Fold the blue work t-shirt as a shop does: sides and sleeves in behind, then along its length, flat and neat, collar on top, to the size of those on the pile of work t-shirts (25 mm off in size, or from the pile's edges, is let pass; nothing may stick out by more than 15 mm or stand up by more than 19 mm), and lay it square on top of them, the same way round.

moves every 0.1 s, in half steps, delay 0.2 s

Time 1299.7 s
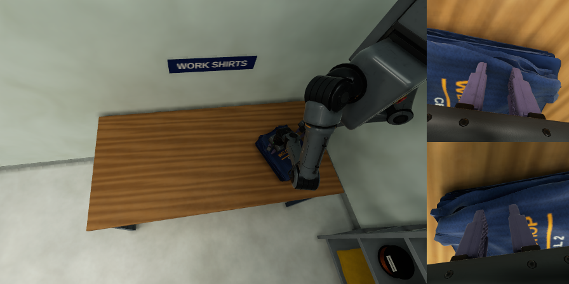C563 R674785413500600501551501414031e746682392 L621785383500600499450501587031e611683308

R497510499498500501500 L501510502
R497510499 L501512502
R500512500500502500500 L503512501
R498514501 L503512501501500502500
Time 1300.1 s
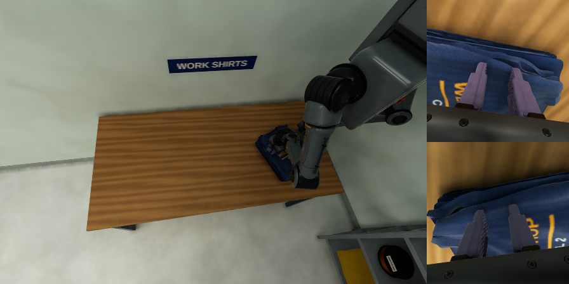C563 R673787413500600500551500414031e745682392 L621787383500600499450501587031e611683309

R497514499 L500514500
R497512499 L500514500
R497512499 L501512502
R498512501498500501500 L503512501
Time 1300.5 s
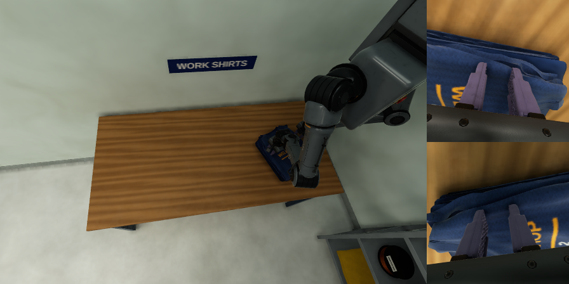C563 R673790413500600500550500413031e743683392 L621790384500600500450500587031e612684311

R500512500 L502510499
R499508498 L503508501502498499500
R499506498 L501508502
R500504500 L500504500500500500500
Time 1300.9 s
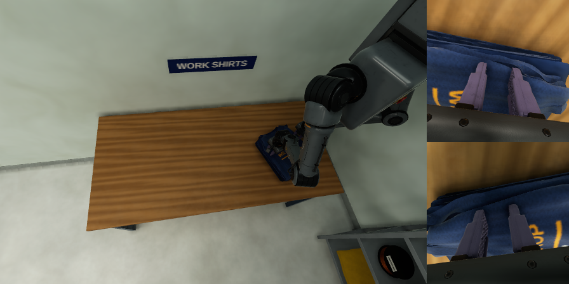C563 R672792413499600500550500413031e741684392 L622792384500600500450500586031e613684312

hold
hold
hold
R500502500 L500504500
R500508500 L500508500
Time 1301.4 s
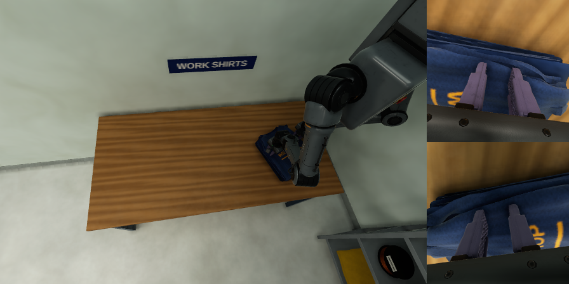C563 R672793413499600500550500413031e741684392 L622793384500600500450500586031e613685312

R500510500 L500510500
R500510500 L500510500
R500510500 L500510500
R500508500 L500508500
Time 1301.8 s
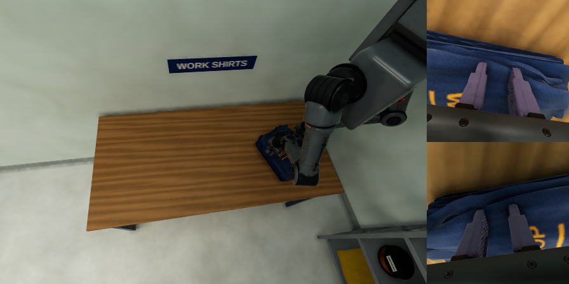C563 R672795413499600500550500413031e740685392 L622795384500600500450500586031e613685313

R500508500
R500508500 L499506498
L499508498
hold
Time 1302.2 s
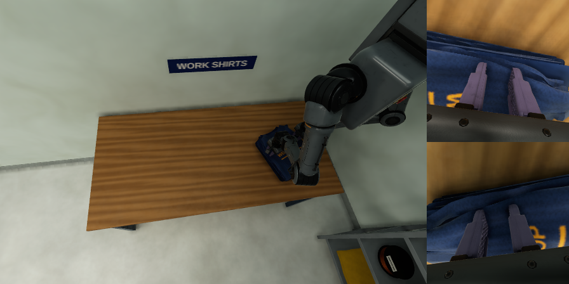C563 R672796413499600500550500413031e739685392 L622795384500600500450500586031e613685313

R500508500 L499508498
hold
L499508498
hold
R502508499 L501510497
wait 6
L499508498
hold
L499510498
hold
hold
R500510500
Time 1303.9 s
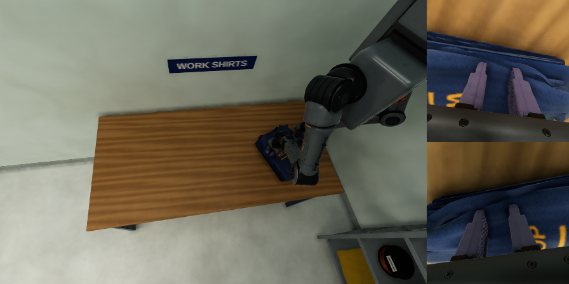C563 R672796413499600499550500413031e739685392 L622796384500600500450500586031e613685314

hold
R502508499
L501512497
hold
L499510498
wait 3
R500500500 L501502497
R500490500 L501492497
R500484500 L499486498
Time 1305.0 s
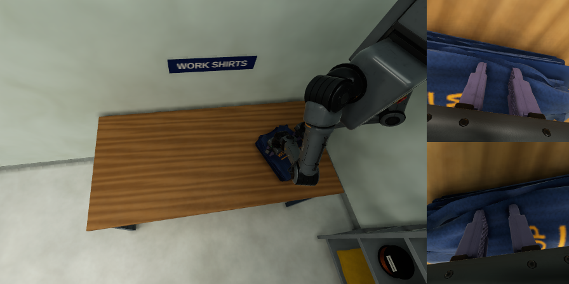C563 R672796413499600499550500413031e740685392 L622795384500600500450500586031e613685313

R500478500 L498480501
R499474503 L499476503
R498474505 L499474507
R494476511 L495474513
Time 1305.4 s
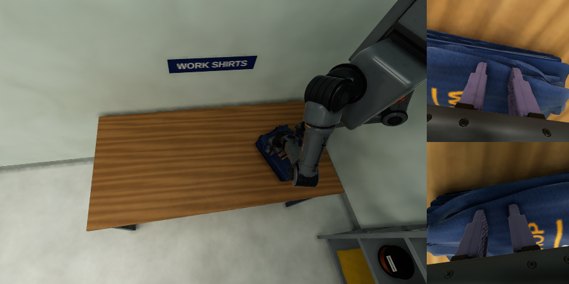C563 R672791413499600500550500413031e742684392 L622791384500600500450500586031e612684311

R487476516501500497500 L492476518
R483480522 L490482523
R482486525 L488488529
R485494526 L488494529
